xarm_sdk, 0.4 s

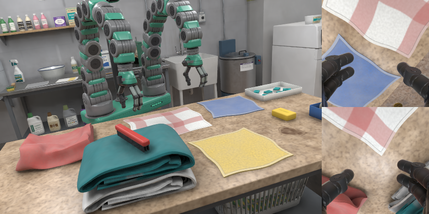R 532 -295 159, 4 -8 -100, 99 14 3, 64, tips 0 -41 145, 12 40 147, -12 40 147. L 558 89 162, 1 0 -100, -100 -6 -1, 63, tips 0 41 145, 12 -40 146, -12 -40 146. Camera 1372 -803 474, -74 59 -33, 65 75 -12
right.set_servo_cartesian([532.2, -294.8, 158.8, 178.5, 4.6, 97.7])
right.set_gripper_position(429)
right.move_thumb(0.0, -40.7, 145.3)
right.move_index(11.5, 40.0, 146.8)
right.move_middle(-11.5, 39.9, 146.8)
left.set_servo_cartesian([558.2, 88.7, 161.7, -179.7, 0.0, -86.5])
left.set_gripper_position(428)
left.move_thumb(0.0, 41.0, 145.4)
left.move_index(11.5, -39.6, 146.4)
left.move_middle(-11.5, -39.6, 146.4)

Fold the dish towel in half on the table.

right.set_servo_cartesian([485.2, -263.6, 125.8, 178.7, 2.1, 81.1])
right.set_gripper_position(430)
right.move_thumb(0.0, -41.3, 145.3)
right.move_index(11.5, 40.5, 146.8)
right.move_middle(-11.5, 40.4, 146.8)
left.set_servo_cartesian([567.6, 74.2, 127.8, -179.2, -0.2, -100.6])
left.set_gripper_position(429)
left.move_thumb(0.0, 41.0, 145.1)
left.move_index(11.5, -40.1, 146.5)
left.move_middle(-11.5, -40.1, 146.5)
